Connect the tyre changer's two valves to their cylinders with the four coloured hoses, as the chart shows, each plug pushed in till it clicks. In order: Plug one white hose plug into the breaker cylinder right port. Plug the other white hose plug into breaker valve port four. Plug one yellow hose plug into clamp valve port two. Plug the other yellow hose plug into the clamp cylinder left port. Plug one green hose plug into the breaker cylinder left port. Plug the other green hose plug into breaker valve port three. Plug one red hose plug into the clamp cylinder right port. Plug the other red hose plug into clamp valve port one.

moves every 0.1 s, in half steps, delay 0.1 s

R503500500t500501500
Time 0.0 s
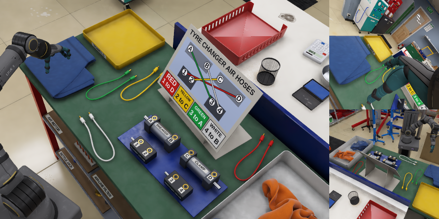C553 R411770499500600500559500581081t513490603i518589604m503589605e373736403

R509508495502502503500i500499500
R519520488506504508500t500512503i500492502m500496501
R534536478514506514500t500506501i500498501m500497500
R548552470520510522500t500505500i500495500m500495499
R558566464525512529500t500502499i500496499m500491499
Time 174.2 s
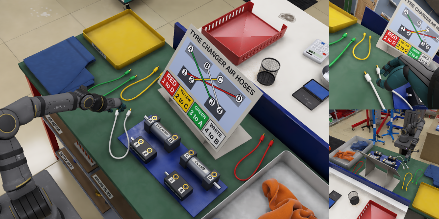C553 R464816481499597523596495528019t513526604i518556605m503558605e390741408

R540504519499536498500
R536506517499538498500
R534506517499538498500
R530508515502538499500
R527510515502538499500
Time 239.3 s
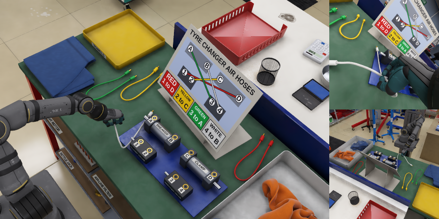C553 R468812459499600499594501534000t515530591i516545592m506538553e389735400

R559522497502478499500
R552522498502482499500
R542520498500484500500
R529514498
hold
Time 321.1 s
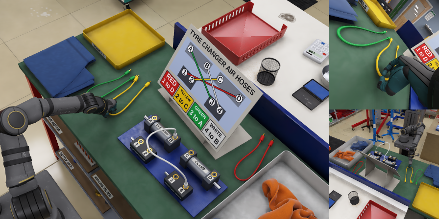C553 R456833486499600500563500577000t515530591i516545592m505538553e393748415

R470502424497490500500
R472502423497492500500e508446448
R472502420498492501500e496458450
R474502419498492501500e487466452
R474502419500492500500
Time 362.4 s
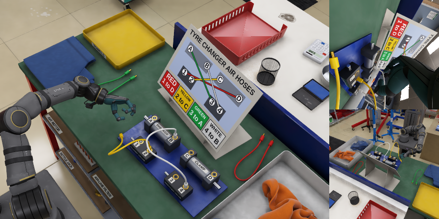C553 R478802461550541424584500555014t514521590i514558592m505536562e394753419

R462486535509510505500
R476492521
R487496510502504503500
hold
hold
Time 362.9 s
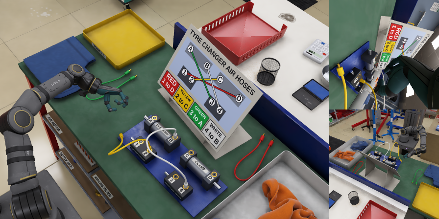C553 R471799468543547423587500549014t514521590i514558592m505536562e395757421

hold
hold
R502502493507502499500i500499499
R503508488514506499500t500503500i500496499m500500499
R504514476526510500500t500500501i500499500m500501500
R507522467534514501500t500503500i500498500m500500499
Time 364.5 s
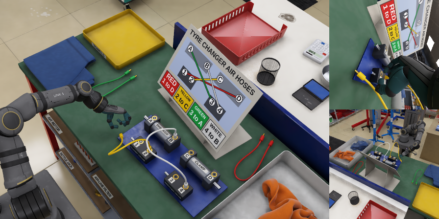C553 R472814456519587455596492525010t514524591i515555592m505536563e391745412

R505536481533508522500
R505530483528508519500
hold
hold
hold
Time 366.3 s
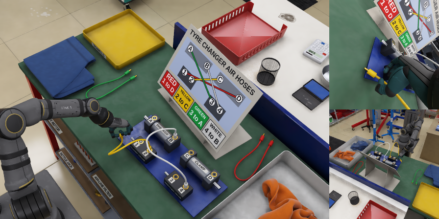C553 R472823453505598481597501526010t514524591i515555592m505536563e396736406

R502514496507496502500
R502514496
R500514497503498500500
R502514496
R502512496
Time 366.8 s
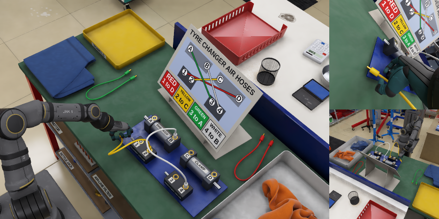C553 R472827452504599485596501529010t514524591i515555592m505536563e397736406

hold
hold
hold
hold
R501498502t500505500i500495500
R501496502
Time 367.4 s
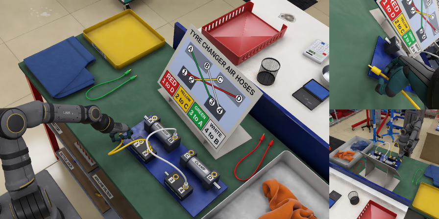C553 R472828452504599485596501529010t514524591i515555592m505536563e397736406

Ri500495500
R502496499i501494500
hold
Rt500501500i501494500
Rt500503500i501494499
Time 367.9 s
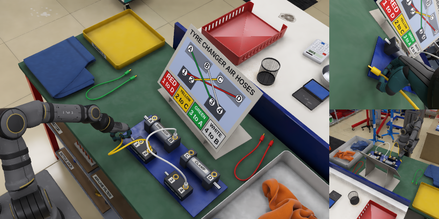C553 R472827452504599485596501529001t515529591i516548592m505536563e397736406

Rt500504500i501495499
Ri501494498
Rt500501499i500498499
Rt500504498i500495497m500500499
Rt501507496i501493495m500500497
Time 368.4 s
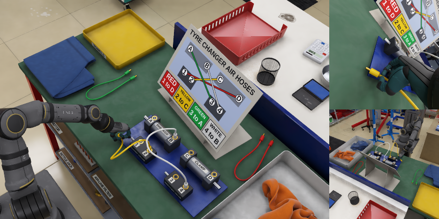C553 R472827452504599485596501529000t515529592i516544593m505536563e397736406

Rt501508496i502492495
Rm500500497
Rm500500497
hold
Rm500500497
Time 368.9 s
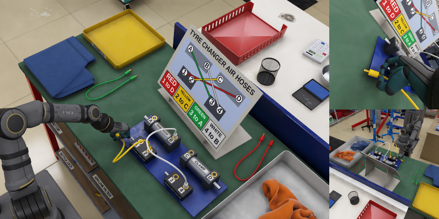C553 R472827452504599485596501529000t517529591i521543593m505537558e397736406

hold
Rm500500497
hold
Rm500500498
Rm500501498
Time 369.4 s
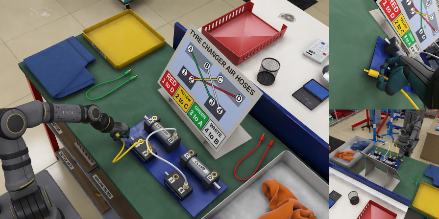C553 R472827452504599485596501529000t517529591i521543593m505537554e397736406

hold
hold
hold
hold
hold
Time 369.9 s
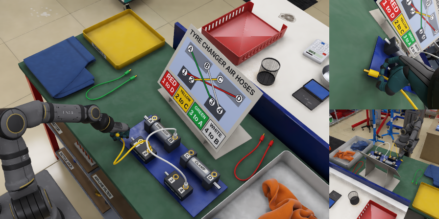C553 R472827452504599485596501529000t517529591i521543593m505538553e397736406

hold
hold
Ri496494496
Ri496495496
Rt499507497
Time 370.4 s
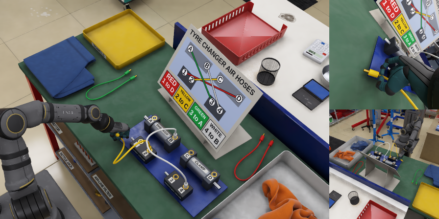C553 R472827452504599485596501529000t516529591i521543593m505538553e397736406

hold
Rt500506497
hold
Rm500500501
hold
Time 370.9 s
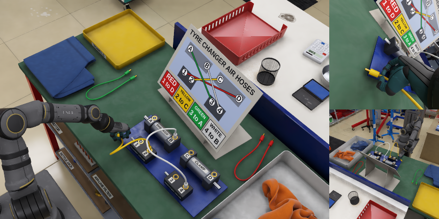C553 R472827452504599485596501529000t515530591i517544593m505538553e397736406

hold
hold
R499484498
R495466497499500498500
R489450493491500495500
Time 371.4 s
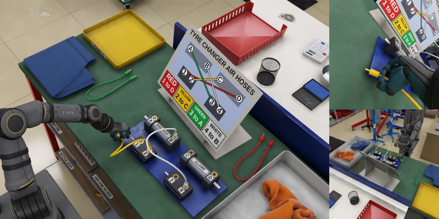C553 R472827452504599485596501529000t515530591i517544593m505538553e397736406

R488440491480500488500e477492480
R488442494469500484500
R489446496463500479500
R490452497461500477500
R490456497460500475500
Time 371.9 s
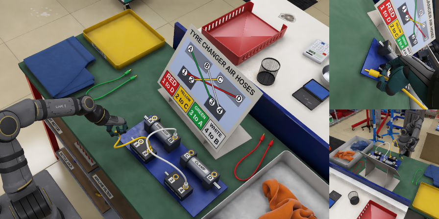C553 R470817451511596473596497529000t515530591i517544593m505538553e393735403

R493462498460500475500
R495466497457500475500
R495466497459500477500
R493466495459498477500
R493460491458498479500
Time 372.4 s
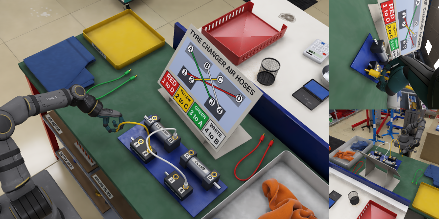C553 R469809450526582449594490531000t515530591i517544593m505538553e387741407

R493456485458496482500
R497448474456494486500e492502496
R503444462455492492500
R510438449455490495500
R517438438453490496500
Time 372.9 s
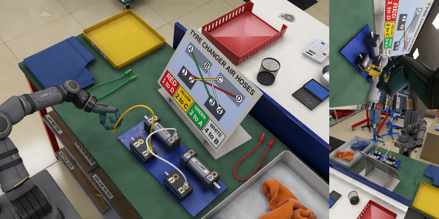C553 R468800446536561429592489538000t515530591i517544593m505538553e384744408

R524440433453490496500
R528442429456490496500
R536444426469488496500
R543446422483488498500
R550452418496488501500e508450433
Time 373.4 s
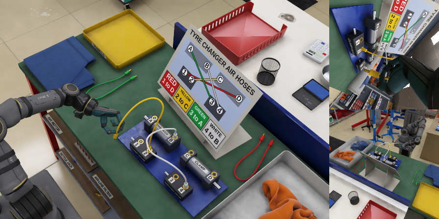C553 R472787433543538418589499546000t515530591i517544593m505538553e383739401

R555458415501488502500
R563462415502488503500
R571468416502486503500
R579472422504482502500
R588476431506478501500
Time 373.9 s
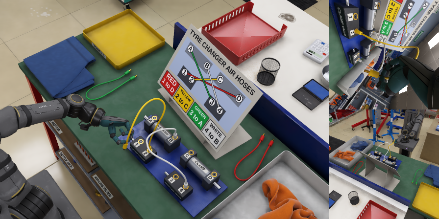C553 R483778417550537422584500554000t515530591i517544593m505538553e384730389

R595480443507474502500
R601484453507472502500
R605488465510470503500
R604490474510468503500
R591494487508468501500
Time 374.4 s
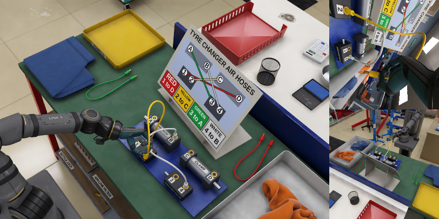C553 R501774406561541432575499567000t515530591i517544593m505538553e389727385

R574496497507470499500
R558498505506472501500e498564616
R559506517504468502500
R569512529502464503500
R582516545503458500500
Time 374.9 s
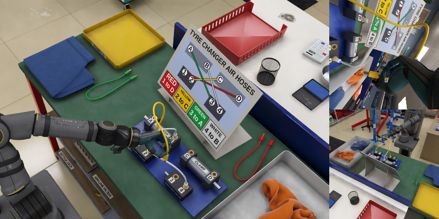C553 R517774407574545449558496581000t515530591i517544593m505538553e393738406

R590516556504456499500
R580514556506458498500e593530544
R565512553504466499500t500505498
R542508541504476499500
hold
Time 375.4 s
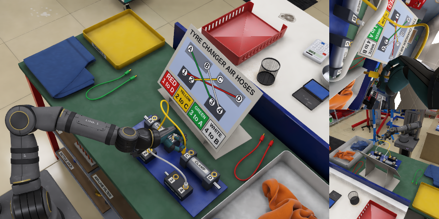C553 R532777417584546470536494593000t515530591i517544593m505538553e408744416

hold
hold
hold
hold
R509502508500498500500
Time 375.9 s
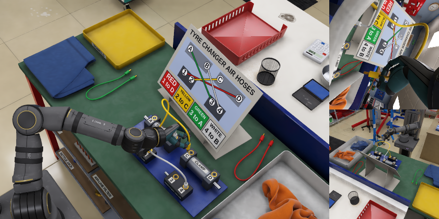C553 R534777420585546474532493594000t515530591i517544593m505538553e410744416

R516502518500496500500
R528502532501492502500
R535502544501488502500
R540502550502486503500
R539502553502482503500
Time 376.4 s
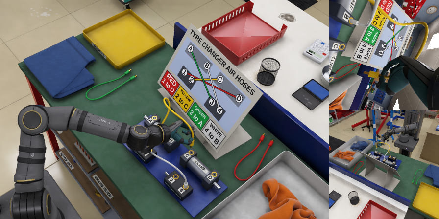C553 R538778425586546478528493596000t515530591i517544593m505538553e414745416

R537506550502478503500
R535512544504476502500
R523530533504478502500
R512548519504482499500
R502562509503488498500
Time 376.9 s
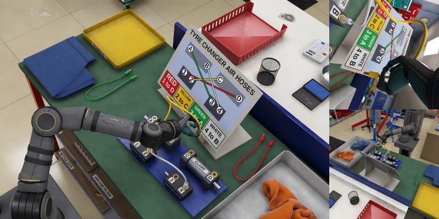C553 R544781434587548491515492598000t515530591i517544593m505538553e423746416

R497566502502492496500
R492568496502494496500e504540525
R489566493
R489556489500498497500
R489544489
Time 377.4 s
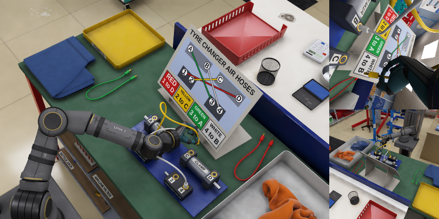C553 R543794434589546496510490599000t515530591i517544593m505538553e425754420

R493528491
hold
hold
hold
hold
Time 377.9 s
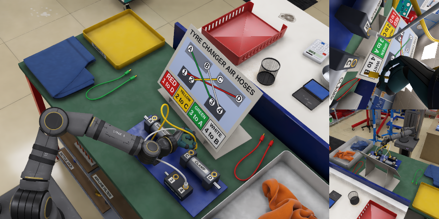C553 R542798433589545496510490599000t515530591i517544593m505538553e425755421

hold
R500502500503502500500
R498504501507504502500
R497510502512508503500
R494514502517510505500
R494520502518510506500
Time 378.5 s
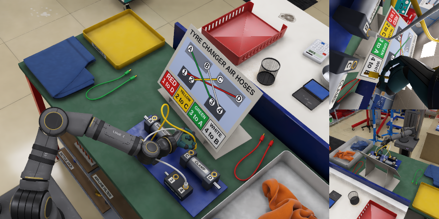C553 R541799434588547496513485598000t515530591i517544593m505538553e424756422

R493522501518510506500
R496522501515508506500
R497518500511506504500
R499512498
hold
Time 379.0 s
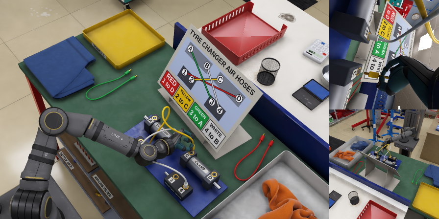C553 R540803434587550496518477595000t515530591i517544593m505538553e424757422

R502504499
hold
hold
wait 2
R502500499503502500500
R500502497506502501500
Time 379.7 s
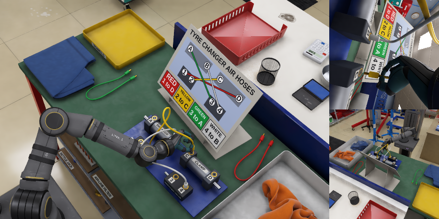C553 R540804434586550496519476595000t515530591i517544593m505538553e424757422

R500504497507504502500
R500506497507504502500
R500506497
R502508499
R502508499
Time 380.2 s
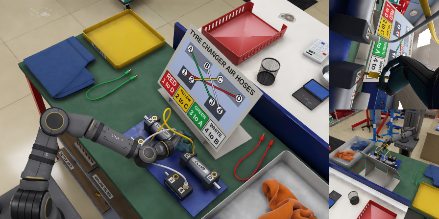C553 R540805433586551496521473594000t515530591i517544593m505538553e424757422

hold
R502506499
R502506499
R502506499
R502506499
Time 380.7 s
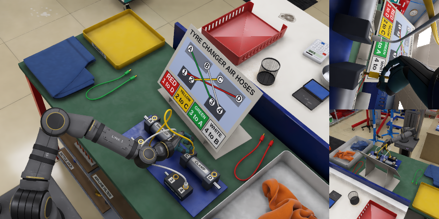C553 R540806433586551496521473594000t515530591i517544593m505538553e424758423

R502506499
R502500499
hold
hold
hold
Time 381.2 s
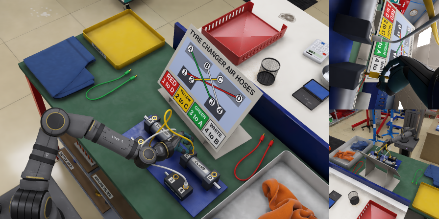C553 R540806433586551496521473594000t515530591i517544593m505538553e424758423

hold
hold
R502498499
R499496498
R499494498
R498494497
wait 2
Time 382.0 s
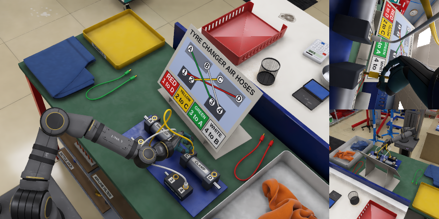C553 R540805433586551496521473594000t515530591i517544593m505538553e424757423

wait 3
R502502499
hold
R502504499
R502504499
R502504499
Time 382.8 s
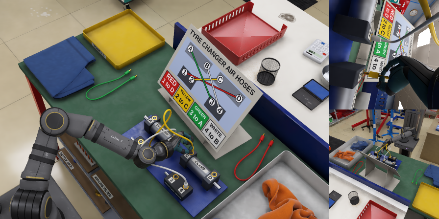C553 R540805433586551496521473594000t515530591i517544593m505538553e424758423

R502504499
R500504500
R500506500
R502506499
hold
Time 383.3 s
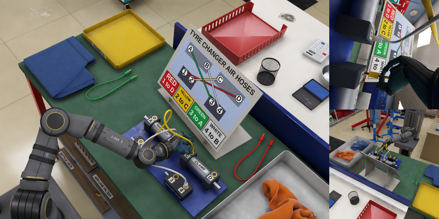C553 R540806433586551496521473594000t515530591i517544593m505538553e424758423

hold
hold
Rt500506497
R502504499498498497500t500507497i500492495
R502504499494496492500t500508497
R500506500490494487500m500500499
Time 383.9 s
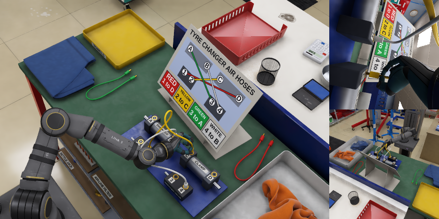C553 R540807433586550496520473594000t515530591i517544593m505538553e424759423

R500508500489494486500
R500512500489494486500
R500512500490496487500
R503512500
R503512500495498497500
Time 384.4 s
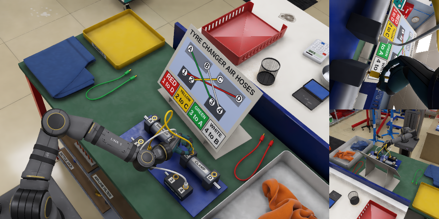C553 R540808433591542496515478596000t515530591i517544593m505538553e423764425

R503512500
R503514500e506496498
R503514500e509490495
R502516499
Re509492495
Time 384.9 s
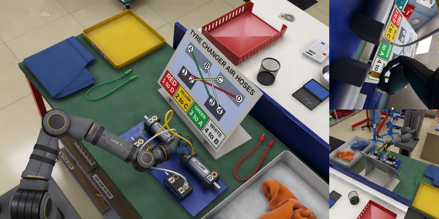C553 R540808433591541496514479597000t514530591i517544593m505538553e424763425

hold
hold
R504508499
hold
R504508499500500500500
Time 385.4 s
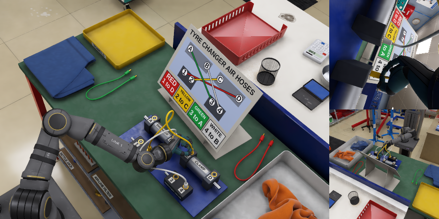C553 R540809433591541496514479597000t514530591i517544593m505538553e425762424

hold
hold
R503502498
R503498498
R502496499
R502494499
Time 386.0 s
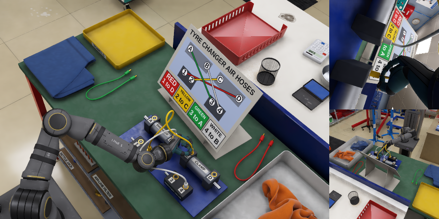C553 R540809433591541496514479597000t514530591i517544593m505538553e425762424

R503492498
R503492498t501506497i500493495
Rt501504498i500495497
Rm500500502
Rt501505498
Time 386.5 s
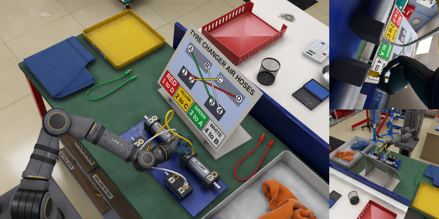C553 R540808433591542496514479597000t514530591i517544593m505538553e425761424

Ri500494496m500500501
Rt501506497i500493495
Rt501507497m500500499
Ri500492495
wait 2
R500500497m500500499
R500502497
R500504497t501504498i500497497m500500502
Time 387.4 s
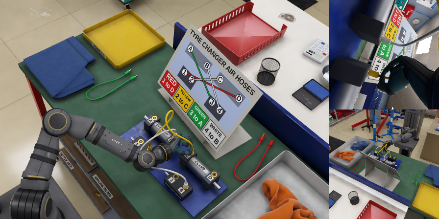C553 R540808433591541496514479597000t514530591i516544593m505538553e425761424

Rt501496499i499507498m500500505
Rt500491501i498513499m500499509
Rt500490500i498513499
Rt500494500i499508500
Rm500500502
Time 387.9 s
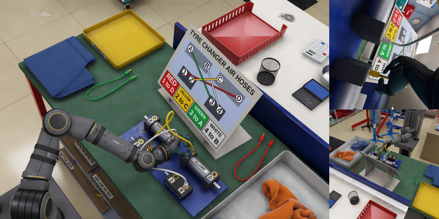C553 R540809433591541496514479597011t514523591i514555592m505536561e425762424

hold
R500500500
R490496500
R480490501
R475474497497502500500
R479460493495506497500
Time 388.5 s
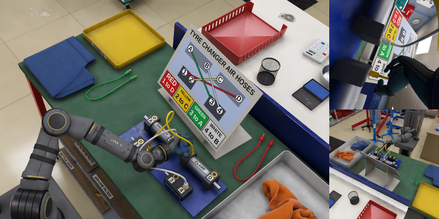C553 R539808433591541496514479597014t515521590i514558591m505536563e424761424

R498448484492508496500
R517444479489510496500
R531442475488512494500
R539440475488514491500
R541438478488516491500
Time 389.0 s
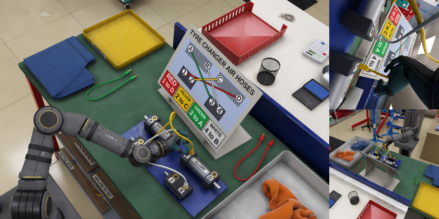C553 R539800430591539489518484597014t515521590i514558591m505536563e420756423

R542436482489518489500
R540434489489520489500
R538432493490520487500
R529430495491516492500
R522426493493512495500
